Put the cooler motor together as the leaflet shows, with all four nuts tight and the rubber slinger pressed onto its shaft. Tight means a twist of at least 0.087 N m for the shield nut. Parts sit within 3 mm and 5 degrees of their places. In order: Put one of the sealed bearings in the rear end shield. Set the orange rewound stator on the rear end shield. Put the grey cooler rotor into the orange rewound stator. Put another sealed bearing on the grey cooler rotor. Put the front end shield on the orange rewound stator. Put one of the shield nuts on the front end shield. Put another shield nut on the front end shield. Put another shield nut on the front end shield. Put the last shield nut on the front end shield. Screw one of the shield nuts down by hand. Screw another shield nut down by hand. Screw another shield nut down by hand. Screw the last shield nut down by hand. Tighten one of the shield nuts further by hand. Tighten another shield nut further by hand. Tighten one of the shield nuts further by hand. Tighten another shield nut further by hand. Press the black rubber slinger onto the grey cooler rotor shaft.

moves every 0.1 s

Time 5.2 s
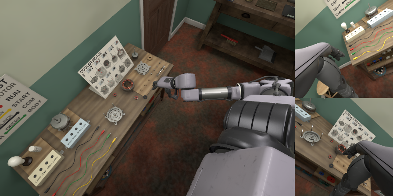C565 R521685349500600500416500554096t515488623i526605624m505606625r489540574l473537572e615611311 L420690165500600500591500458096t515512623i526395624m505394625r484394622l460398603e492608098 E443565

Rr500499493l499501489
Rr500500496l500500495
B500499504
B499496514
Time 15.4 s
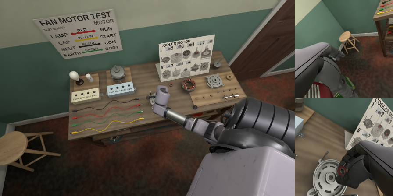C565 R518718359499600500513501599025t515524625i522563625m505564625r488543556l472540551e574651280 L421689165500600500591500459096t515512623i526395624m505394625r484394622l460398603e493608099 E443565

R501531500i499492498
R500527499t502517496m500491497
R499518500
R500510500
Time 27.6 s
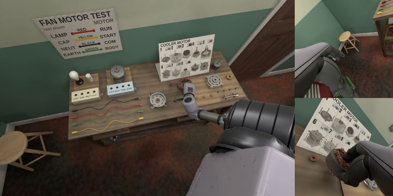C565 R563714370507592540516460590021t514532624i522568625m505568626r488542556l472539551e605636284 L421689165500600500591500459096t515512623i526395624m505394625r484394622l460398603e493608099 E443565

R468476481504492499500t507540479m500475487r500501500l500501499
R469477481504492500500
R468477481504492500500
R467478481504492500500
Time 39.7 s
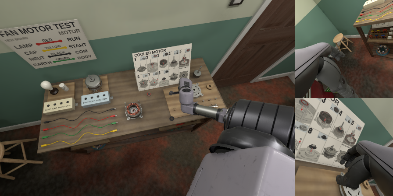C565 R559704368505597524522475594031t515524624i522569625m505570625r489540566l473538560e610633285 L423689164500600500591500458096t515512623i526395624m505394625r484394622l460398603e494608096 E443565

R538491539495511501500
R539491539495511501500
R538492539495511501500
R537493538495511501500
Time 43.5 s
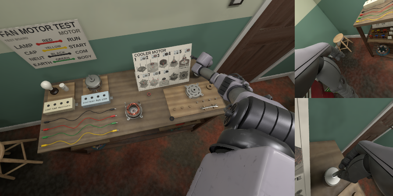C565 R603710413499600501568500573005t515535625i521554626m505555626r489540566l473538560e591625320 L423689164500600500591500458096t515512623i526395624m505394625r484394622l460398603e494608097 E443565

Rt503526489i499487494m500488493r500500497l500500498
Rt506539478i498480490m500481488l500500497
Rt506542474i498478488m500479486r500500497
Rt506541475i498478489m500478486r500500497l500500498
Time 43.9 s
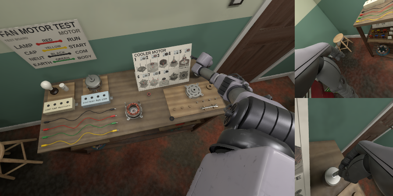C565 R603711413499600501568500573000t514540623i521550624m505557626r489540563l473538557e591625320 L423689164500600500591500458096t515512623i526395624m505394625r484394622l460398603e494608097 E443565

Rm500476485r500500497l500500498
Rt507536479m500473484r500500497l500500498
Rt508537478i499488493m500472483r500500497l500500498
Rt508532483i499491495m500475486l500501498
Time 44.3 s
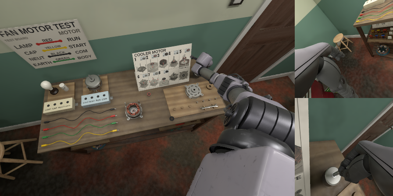C565 R603711413499600501568500573000t512540623i520544622m505558626r489540559l473538554e591625320 L423689164500600500591500458096t515512623i526395624m505394625r484394622l460398603e494608097 E443565

R499499501t507527487i500494497m500478488r500501497l500501498
Rt508527487l500501498
R499499501l500501498
Rr500501499l500501498
Rt506529486m500479489r500502499
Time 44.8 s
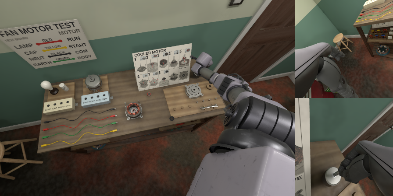C565 R603711413499600501568500573000t513540623i520545622m505558626r488541556l472540551e591625320 L423689164500600500591500458096t515512623i526395624m505394625r484394622l460398603e494608097 E443565

hold
Rt503515494i500497498m500489495r500501500
Rt501500500i500500501m500499500r500499501l500500501
Rt501499500i500501500m500501500
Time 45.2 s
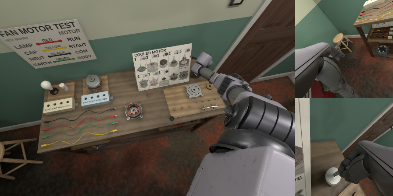C565 R603710413499600501568500573000t511538624i520545623m505560627r488542556l472540551e591625320 L423689164500600500591500458096t515512623i526395624m505394625r484394622l460398603e494608097 E443565

Rt501499500i500501500
Rm500500499
Rt501500500i500502500m500500499
Rt501496500i501507501m500503499r500499500
Rt502492500i501516502m500506498r500499504l500498503
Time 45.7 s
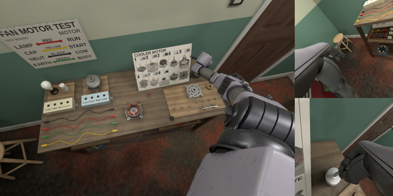C565 R603710413499600501568500573003t512536624i520547622m505562626r488541557l472540552e591625320 L423689164500600500591500458096t515512623i526395624m505394625r484394622l460398603e494608097 E443565

Rt502489501i501516503m500509499r500499505l500499504
Rt502490501i502517503m500508500r500499506l500499505
Ri501511501m500503500r500500505l500499504
Rr500500504l500499503
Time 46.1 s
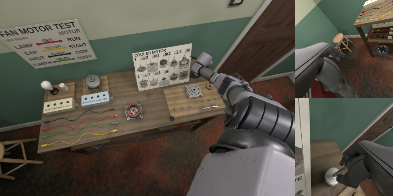C565 R603710413499600501568500573029t515525624i522567625m505571625r489540563l473538557e591625320 L423689164500600500591500458096t515512623i526395624m505394625r484394622l460398603e494608097 E443565

Rl500499502
hold
R500496500r500500501l500500501
R500489500
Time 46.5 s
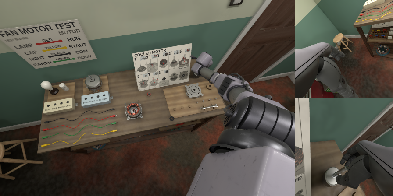C565 R603710413499600501568500573031t515524625i523570625m505570625r489540566l473537559e592625320 L423689164500600500591500458096t515512623i526395624m505394625r484394622l460398603e494608097 E443565

R500484500
R500482500
R500482500
R501482500
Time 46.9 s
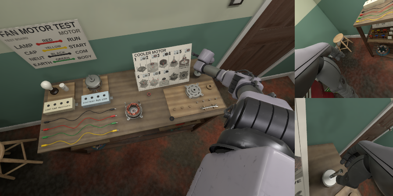C565 R603703413499600501568500573031t515524625i523570625m505570625r489540566l473538560e600619320 L423689164500600500591500458096t515512623i526395624m505394625r484394622l460398603e494608096 E443565

R500487500
R500494500
hold
hold
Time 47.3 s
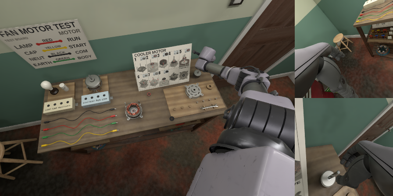C565 R603699413499600501568500573031t515524625i523570625m505570625r489540566l473538560e604615321 L423689164500600500591500458096t515512623i526395624m505394625r484394622l460398603e494608096 E443565

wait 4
R501500499
hold
hold
hold
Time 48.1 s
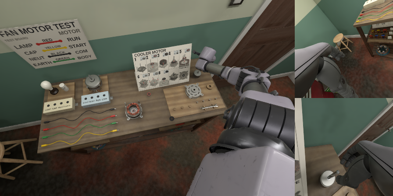C565 R603699413499600501568500573031t515524625i523570625m505570625r489540566l473538560e604614321 L423689164500600500591500458096t515512623i526395624m505394625r484394622l460398603e494608097 E443565

R499508501500500499500
R498515501500499498500
R497520499
R499519500
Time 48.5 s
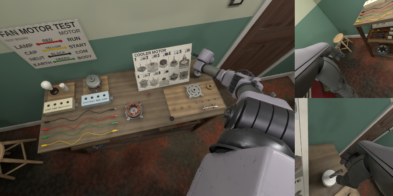C565 R603704413500600500568500574031t515524625i523570625m505570625r489540566l473538560e598621320 L423689164500600500591500458096t515512623i526395624m505394625r484394622l460398603e494608097 E443565

R500516501
R500513500
R500508499
R500505500
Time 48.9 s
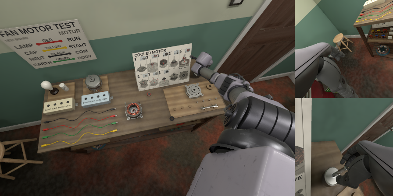C565 R603710413500600500568499574031t515524625i523570625m505570625r489540566l473538560e592625320 L423689164500600500591500458096t515512623i526395624m505394625r484394622l460398603e494608097 E443565

hold
hold
hold
Rt500504500i500498500m500497500
R500500500t500506500i500496500m500495500
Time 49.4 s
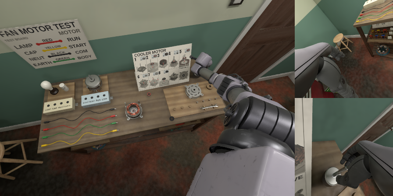C565 R603710413500600501568499574030t515524625i522569625m505569625r489540566l473538560e591626320 L423689164500600500591500458096t515512623i526395624m505394625r484394622l460398603e494608097 E443565

hold
Rt500505500i500496500m500495500
Rt500505500i500496500m500495500
Rt500505500m500495500
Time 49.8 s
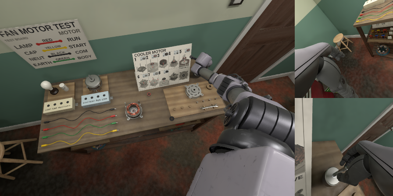C565 R603710413500600501568499574017t515531625i522564625m505563625r489540566l473538560e591626320 L423689164500600500591500458096t515512623i526395624m505394625r484394622l460398603e494608097 E443565

Rt500505500i500496500m500495500
Rt500505500i500496500m500495500
Rt500505500i500496500m500495500
Rt500505500i500496500m500499500
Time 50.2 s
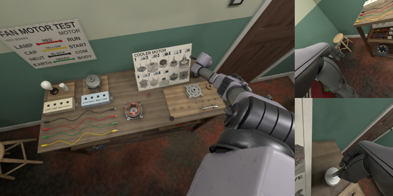C565 R603710413500600501568499574007t515536625i522560625m505558626r489540566l473538560e591626320 L423689164500600500591500458096t515512623i526395624m505394625r484394622l460398603e494608097 E443565

Rt500500499i500496500
Ri500496500m500500499
Ri500496500
Rt501508498i500498499m500496498
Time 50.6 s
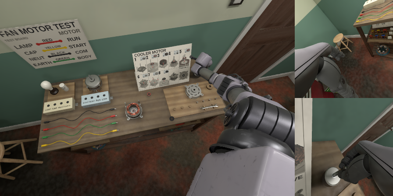C565 R603710413500600501568499574006t515536624i521556625m505559625r489540566l473538560e591626320 L423689164500600500591500458096t515512623i526395624m505394625r484394622l460398603e494608097 E443565

Rt503525491i499491496m500489495r500500497l500500498
Rt504533484i499486493m500484492
Rt504530485r500500497l500500497
Rt504528486m500482491r500500497
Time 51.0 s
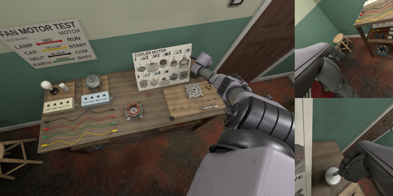C565 R603711413501600501568499574000t515541623i521552623m505559625r489540563l473538557e591626320 L423689164500600500591500458096t515512623i526395624m505394625r484394622l460398603e494608097 E443565

Ri499491496r500500497l500500498
R500496500i500495498m500480490r500500497l500500498
R500489500r500500497l500500498
R501482501t505529485i499491495m500480489l500500498
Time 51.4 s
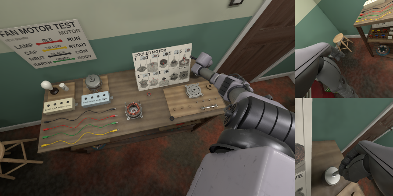C565 R603710412501600500568499573000t514542623i521550623m505560626r489540560l473538555e593625320 L423689163500600500591500458096t515512623i526395624m505394625r484394622l460398603e494608097 E443565

R500478503t506531482i499488494m500476486r500501497l500501498
R499472502t506534479i499487493m500474484l500501498
R496466499499499500500t507535478l500501498
R488465491496495501500t507536478i499487493m500473484r500501499
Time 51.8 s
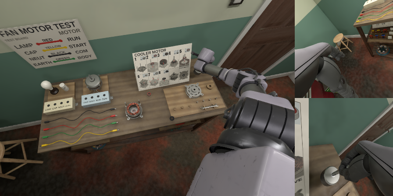C565 R602699412501600501567499574000t514543623i521548622m505560626r488541557l473539552e604615321 L423689164500600500591500458096t515512623i526395624m505394625r484394622l460398603e494608097 E443565

R476470480493489501500l500501499
R466480470491485501500
R459491465489483501500
R457499463489482502500
